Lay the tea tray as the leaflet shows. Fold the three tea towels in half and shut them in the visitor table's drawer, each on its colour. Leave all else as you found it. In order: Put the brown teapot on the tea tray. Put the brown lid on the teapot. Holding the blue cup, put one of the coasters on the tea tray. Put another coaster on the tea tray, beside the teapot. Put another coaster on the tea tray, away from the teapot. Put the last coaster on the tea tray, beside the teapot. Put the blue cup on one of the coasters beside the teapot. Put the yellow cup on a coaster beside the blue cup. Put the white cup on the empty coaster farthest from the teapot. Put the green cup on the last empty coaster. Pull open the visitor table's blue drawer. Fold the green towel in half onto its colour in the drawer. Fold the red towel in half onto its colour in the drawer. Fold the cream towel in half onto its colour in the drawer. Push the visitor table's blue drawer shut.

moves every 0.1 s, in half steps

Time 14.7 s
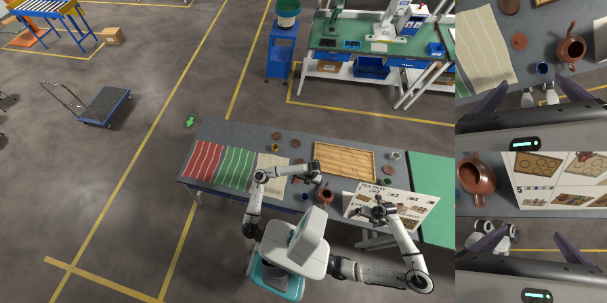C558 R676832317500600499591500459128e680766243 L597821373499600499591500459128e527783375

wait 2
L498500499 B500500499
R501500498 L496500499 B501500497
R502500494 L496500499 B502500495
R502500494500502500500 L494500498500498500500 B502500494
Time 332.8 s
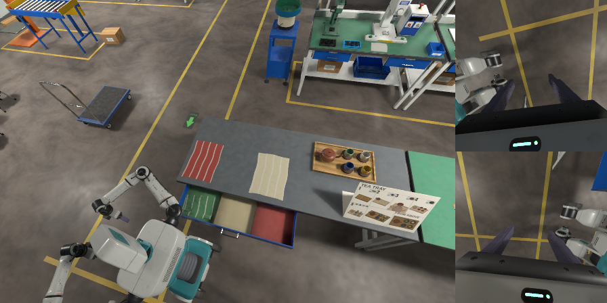C558 R288844330499600495594500465094e347775382 L269844279503600505406501534094e283769202

B511500500
B502500497
B499500492
B501500485
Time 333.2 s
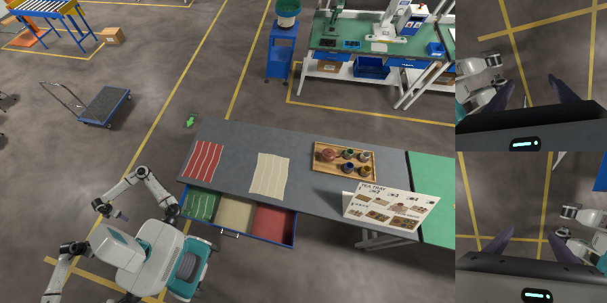C558 R288844332498600495593500464094e346775384 L268844281503600506407501536094e280769204

B504500477
R499500502 L499500502 B506499471
B506499465
L499500502500502500500 B507500459
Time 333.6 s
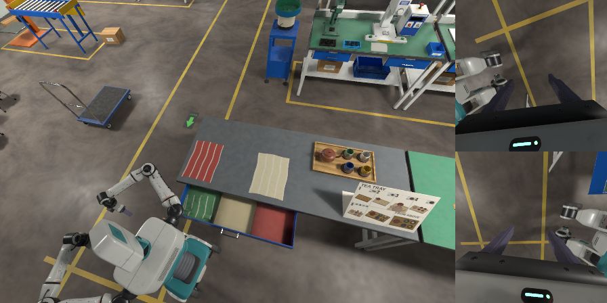C558 R293844343498600495589500455094e355775388 L268844294503600505411501545094e273769215

B507500452
R500500500 L500500500 B508500447
B509500442
R502500501 L502500501 B510499438
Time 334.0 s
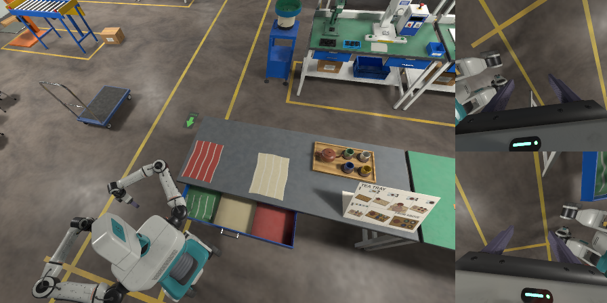C558 R304844359497600496580500440094e372775393 L271844315504600505420501560094e263769235

B510499433
L501500503 B511499429
B511499426
B512499424
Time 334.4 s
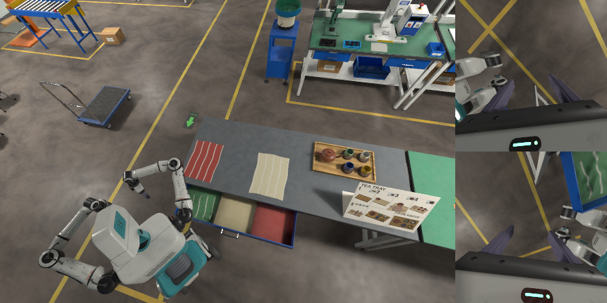C558 R322844378496600497565500424094e395775395 L281844342505600503435501576094e255769265

B512500421
B512500419
R502500501 B512499418
R502500501 B513499418
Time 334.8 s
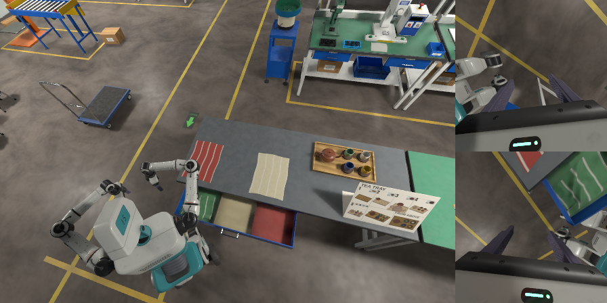C558 R348844393495600498544500410094e422775392 L298844369506600502457501590094e254769300

B513499418
B512499419
B512499420
B512499422
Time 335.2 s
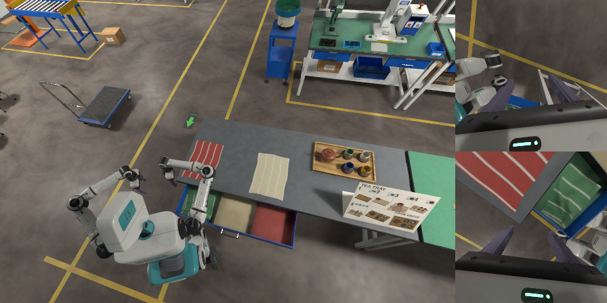C558 R375844401495600499520500402094e448775381 L322844390506600500481501598094e262769335

B512499424
B511499427
B510499431
B510499435
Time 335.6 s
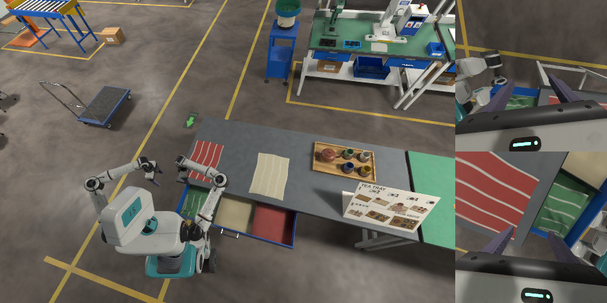C558 R401844402495600500498500400094e468775367 L347844404506600499503501600094e277769364

B509500439
B509500444
L498500499 B508500449
R499500502 B507500455
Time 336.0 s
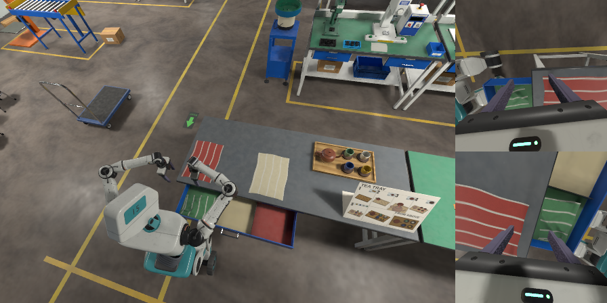C558 R421844400495600501481500402094e481775352 L367844410506600498520501598094e292769383

B506500461
R498500499 B505499467
R498500499 B504499473
B503500480
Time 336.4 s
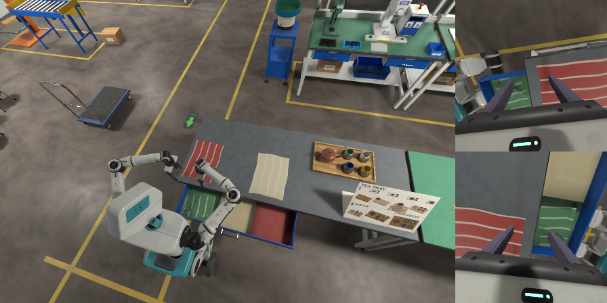C558 R431844397495600501471500404094e487775343 L379844412506600498529501596094e303769394

L498500499 B502500487
R497500501 L496500500 B501500494
B506500499
B518500500
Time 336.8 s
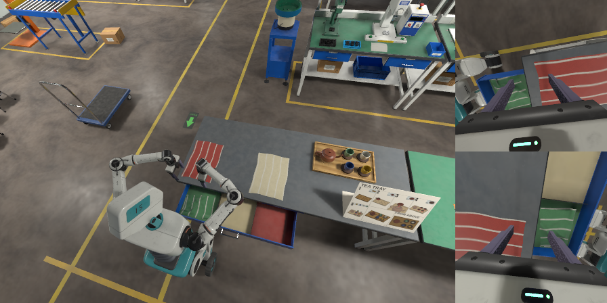C558 R433843397495600502470500405094e488775342 L381844414506600498531500595094e305769397

B530500500
B532500500
B522500500
hold
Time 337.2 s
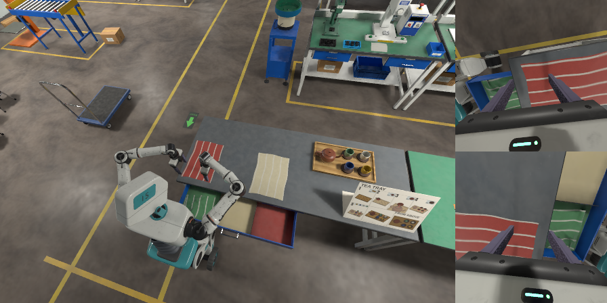C558 R437844409495600501470499405094e492775353 L384844426506600497530501595094e309769408

hold
hold
hold
hold
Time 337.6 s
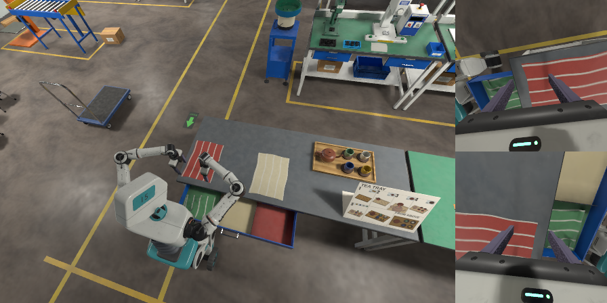C558 R437844408495600501470500405094e492775353 L384844424506600497531501595094e309769408

hold
R501502507 L501502509
R503506519500500500494 L503506520500500500493
R507512535500498500500 L506510533500498500500
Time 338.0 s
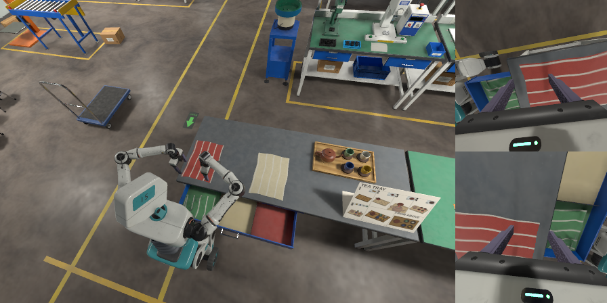C558 R437845411495600501470500405094e491776354 L385845428506600497530501595094e309770408

R511516548500498500488 L510514545500498500487
R512520556500498500500 L513520555500498500500
R513520564502498501482 L514524562502498501489
R512520567502498501500 L513524564503498499500
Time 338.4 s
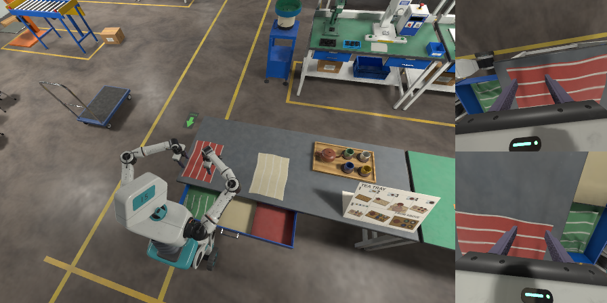C558 R440849424494600501472499404076e485779360 L387849440505600497529501596074e316774410

R508520566502498501494 L512522561503498499495
R509520559 L509520558
R511522554503498499500 L509520553502498501500
R511524548 L512522546
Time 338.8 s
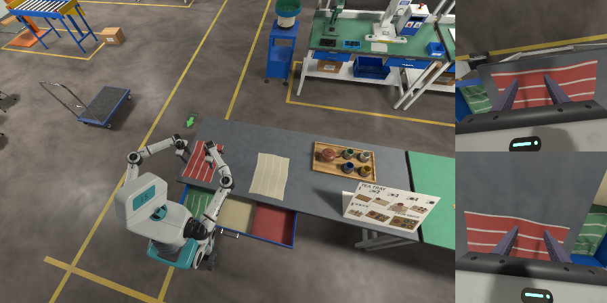C558 R442854437494600501473499404070e476783367 L390854452505600498527501596069e324779412

R509526542503500499497 L514524540503498499497
R508528540 L513526538
R507528535 L511528532
R508528529 L511528526
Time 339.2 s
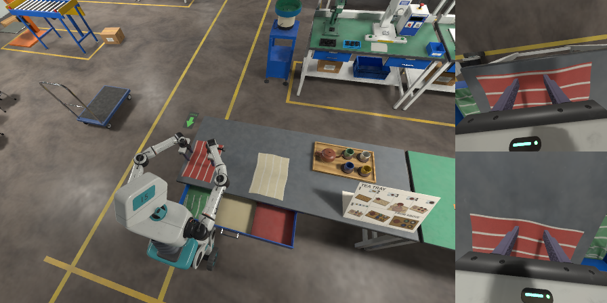C558 R444860445494600501473500404067e467788371 L392860460506600498527500596066e332784412

R506526524 L509526521
R502524516 L506522513
R501522507 L501520507500500500500
R503516503500500500500 L500514504
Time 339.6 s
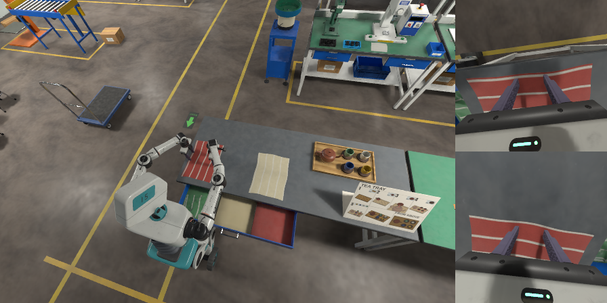C558 R444865448494600502473500404067e462792373 L393865463506600498527500596066e336788412

R502510501 L502508501
L500504500
hold
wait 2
R500502500 L500502500
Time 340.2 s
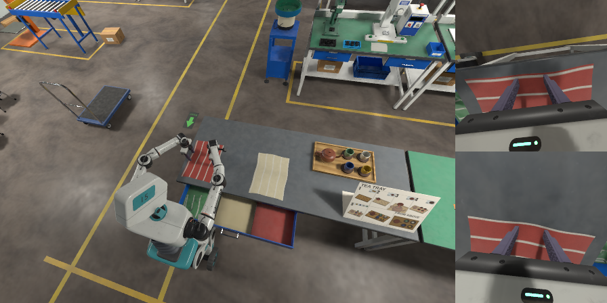C558 R444866448494600502473500404067e462793373 L393866463506600498527500596066e337789412

R500504500 L500504500
R500508500 L500508500
R499508502 L502508501
R499508502 L503508499
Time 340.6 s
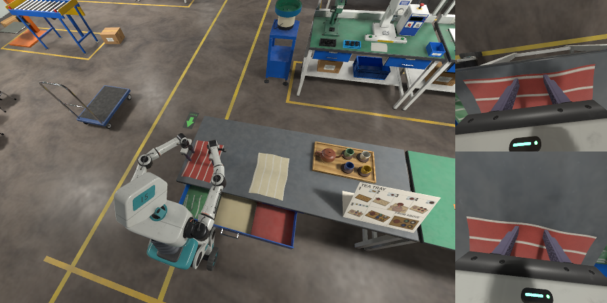C558 R444867448494600502473500404067e462793374 L393867463506600498527500596066e337790412

R500508500 L500506500
R500508500 L500506500
R500506500 L500508500
R498508499 L500508500
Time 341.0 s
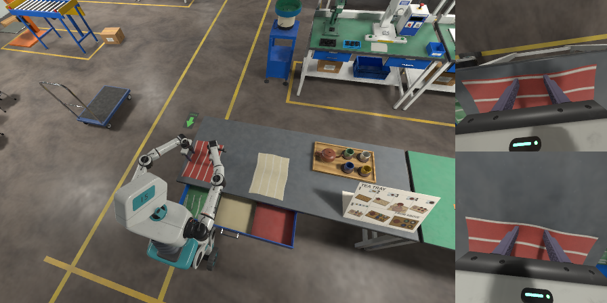C558 R444868448494600502473500404067e461794374 L394868462506600499527500596066e337790412

L500510500500500500497
R498510499 L500512500
hold
L500510500500500500509
hold
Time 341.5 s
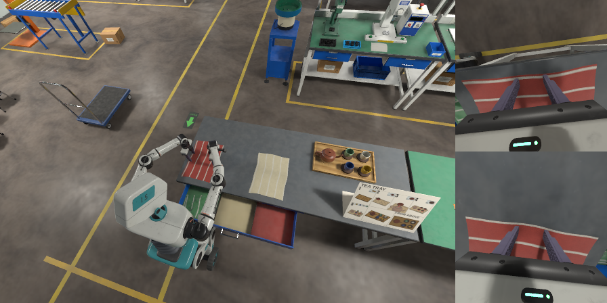C558 R444868448495600502473500404067e461794374 L393868462506600498527500596065e337790411

hold
hold
R498508499500500500491 L502510501500500500493
hold
R500510500
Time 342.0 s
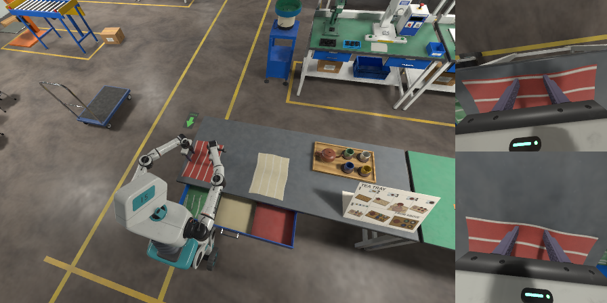C558 R444868448495600502473501404066e461794374 L393868462505600499527500596065e338790411

L500508500501500498504
hold
L501510503
R499508502500500500496 L501510503500500500495
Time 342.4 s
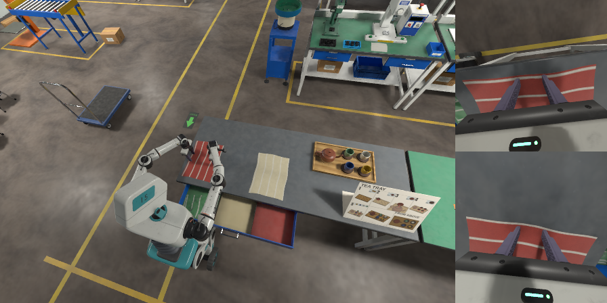C558 R444868448495600502473500404056e461794374 L393868462506600499527500596059e337790412

hold
R499510502
hold
hold
hold
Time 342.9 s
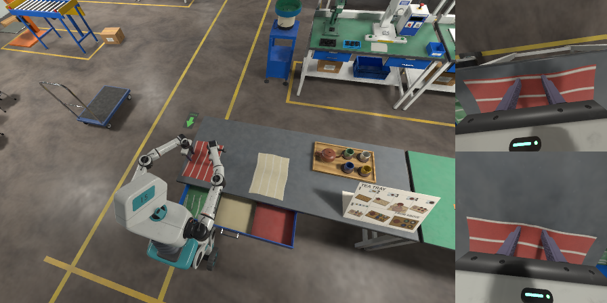C558 R444868448495600502473500404056e461794374 L394868462506600498527500596055e337790412

R499508502499500502492 L500510504500502500493
hold
R500510500
R500510500500500500504
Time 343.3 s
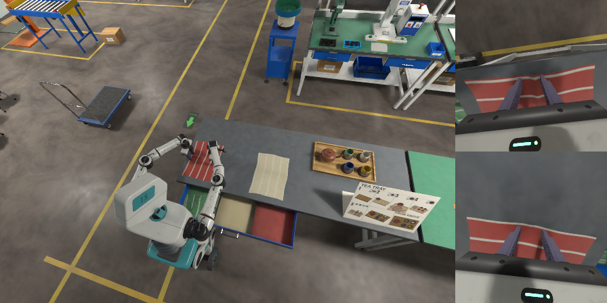C558 R444868448494600502473500404050e461794374 L394868462506600498527500596049e338790411

R501502503 L501502503
R501502503
L500502500500500500505
hold
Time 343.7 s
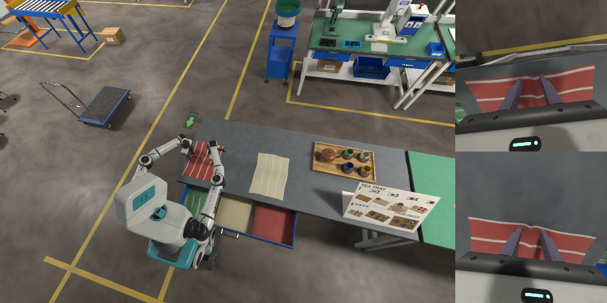C558 R444868448495600502473500404049e461794374 L394868462505600498527500596048e338790411

hold
R500504500500500500497 L500504500500500500490
L500506500500500500493
R500506500
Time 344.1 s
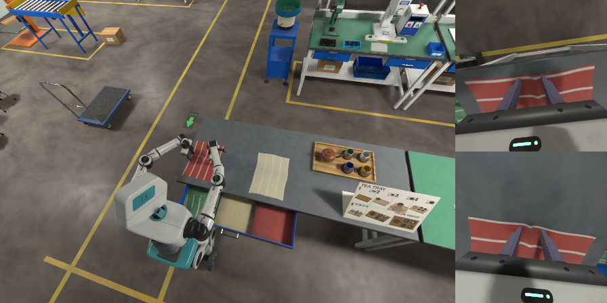C558 R444868448495600502473500404047e461794374 L394868462505600499527500596053e338790411

R500508500500500500496 L500508500
hold
L501510503500500500509
R500510500
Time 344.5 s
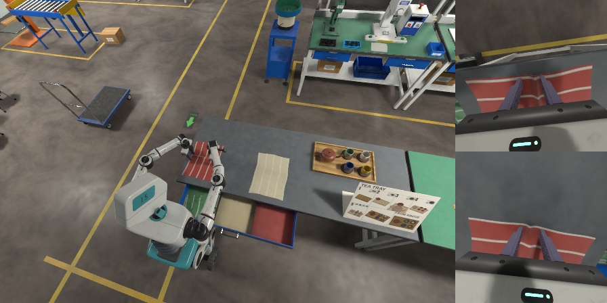C558 R444868448495600502473500404046e461794374 L394868463505600499527500596048e338790411

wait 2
R499510502500500500505
R499510502500500500497 L500510500498500499493
R500508500
R500508500499500502497
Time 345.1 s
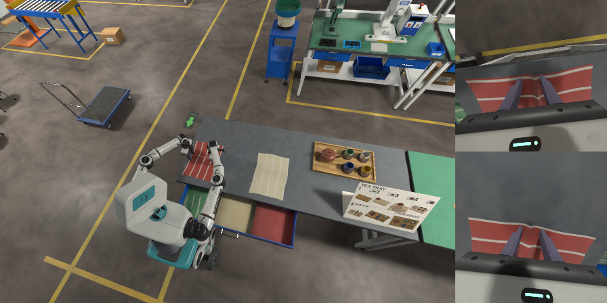C558 R444868448495600502473500404044e461794374 L394868463506600498527500596043e338791411

R500510500 L500510500500500500504
R499510502500500500492 L500510500500500500494
hold
L500510500
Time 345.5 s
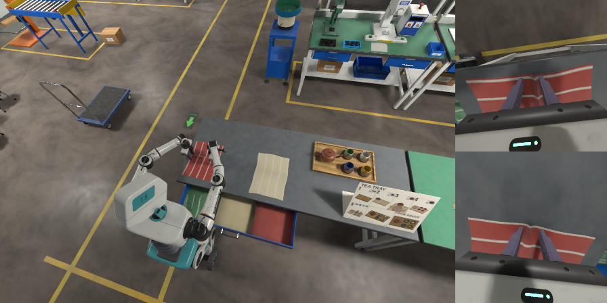C558 R444868448495600502473500404042e461794374 L394868462506600498527500596037e338791411

hold
hold
hold
R499508502500500500495 L499510502500500500495
hold
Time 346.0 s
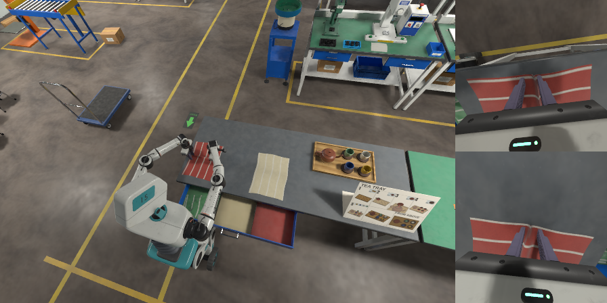C558 R444868448495600502472500404033e461794374 L394868462506600498527500596033e338790411

R500510500500500500494 L499510502500500500493
hold
R501508503499498502494 L499510502500500500495
hold
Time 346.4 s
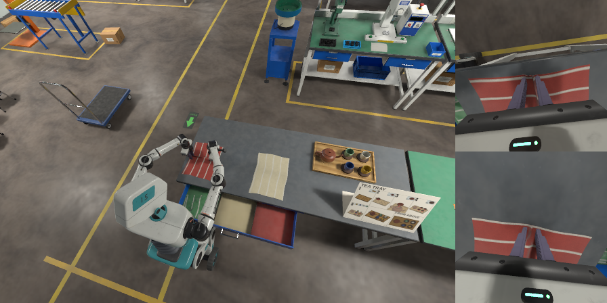C558 R444868448494600502473500404023e461794374 L394868462505600499527500596024e338790411

R501510503500500500495 L499510502500500500493
hold
R500510500500500500493 L499510502498500499494
hold
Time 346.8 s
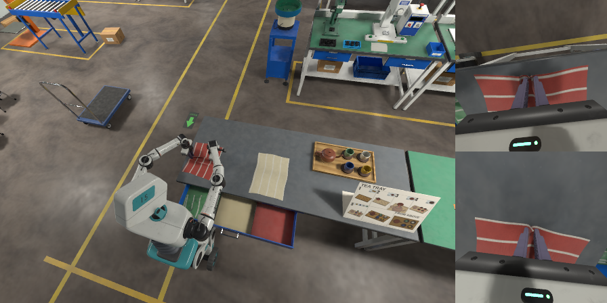C558 R444868448495600502473500404014e461794374 L394868462506600498527500596014e338791411

R502510501500500500494 L500512500499500502494
hold
L497510501500500500497
hold
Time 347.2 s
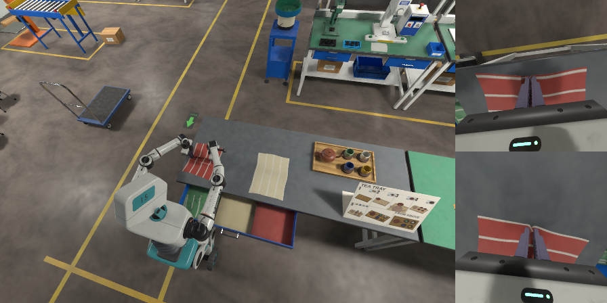C558 R444868448494600502473500404012e461794374 L394868462506600498527500596004e338791411

R502508501 L497512503500500500503
R502508501498500499490
R501502503500500500500 L501502503
R502502501500500500497
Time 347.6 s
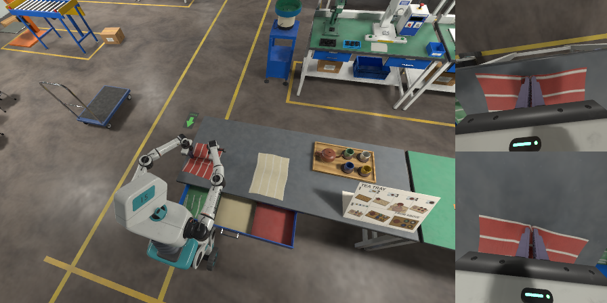C558 R444868448494600502473500404009e461794374 L394868462506600498527500596004e338790411

hold
hold
hold
L499502502500500500497
R502504501 L499504502
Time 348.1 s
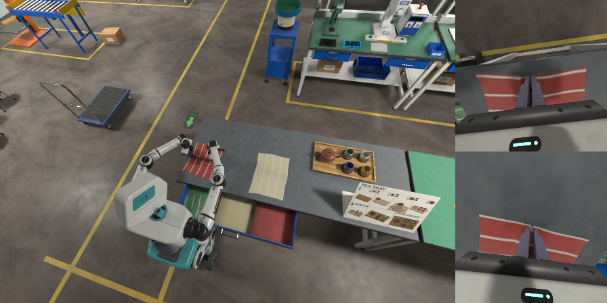C558 R444868448494600502473500404010e462794374 L394868462506600498527500596005e338790411

R502506501
L500506500
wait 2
R502508501 L499508502
hold
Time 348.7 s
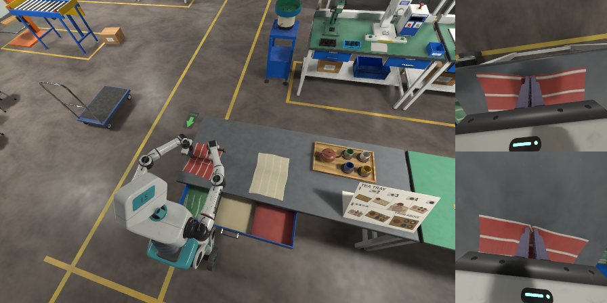C558 R444868448494600502473501404010e461794374 L394868462506600498527500596003e338791411

hold
hold
hold
R502506501
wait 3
R502504501 L498504499
R502500501 L498500499
R503494499 L498494499
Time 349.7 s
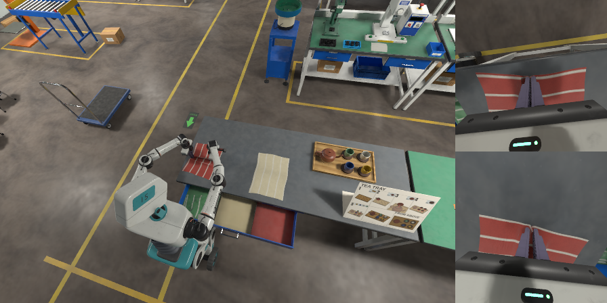C558 R444868448494600502473500404010e461794374 L394868462506600498527500596003e337790411

R503486497 L498488499
R503482497 L498482499
R503480497498500499500 L499480497
R503478499 L500478496
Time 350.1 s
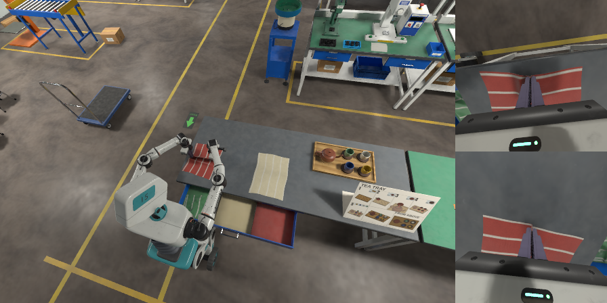C558 R445864447494600501473500404003e463792373 L394864462506600498527500596003e337788412

R501476498 L500476496
R500474494 L498472495
R499472493 L498470495
R497470492 L496470494
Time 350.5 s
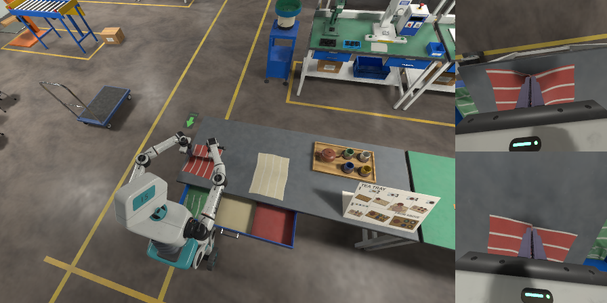C558 R444858446494600501473500404003e464789373 L394858461506600498527500596003e335785412

R497468490 L494470493
R499472491 L495472491
R501474492 L497478492
R500482494 L497484497
